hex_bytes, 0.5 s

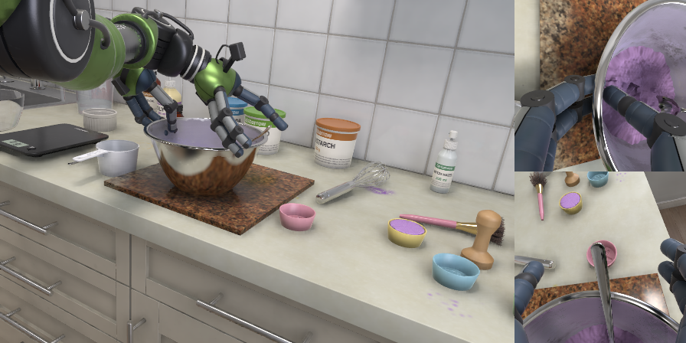R 23 170 684, 71 61 -35, -52 11 -85, 110, tips 0 -64 146, 12 64 147, -12 64 147. L -159 212 825, 54 82 20, 76 -37 -53, 0, tips 0 11 145, 12 -4 145, -12 -5 146. Camera 318, 3 33 94, 100 -10 0

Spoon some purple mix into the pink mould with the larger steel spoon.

81D8167F5C5D7EC83D73C8008FC7FD8007117FB8007137FC800800800800800800FFF800800800800800800800800800
